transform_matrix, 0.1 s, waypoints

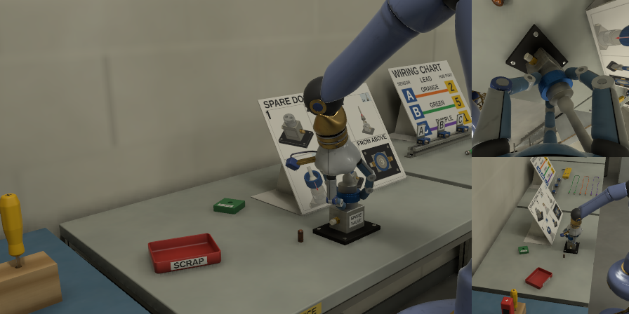R 382 -248 83, -4 -42 -91, -7 -90 42, 47, tips 0 -24 144, 32 17 146, -30 16 146. Camera 57 733 443, 50 -83 -25, -86 -51 -4
matrix: 0.997 -0.070 -0.038 0.382 -0.080 -0.904 -0.421 -0.248 -0.004 0.422 -0.906 0.083; gripper: 0.047; thumb: 0.000 -0.024 0.144; index: 0.032 0.017 0.146; middle: -0.030 0.016 0.146

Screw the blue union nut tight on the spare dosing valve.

matrix: 0.933 -0.325 -0.156 0.386 -0.360 -0.846 -0.393 -0.246 -0.004 0.423 -0.906 0.085; gripper: 0.032; thumb: 0.000 -0.008 0.137; index: -0.003 0.002 0.130; middle: 0.005 0.002 0.129
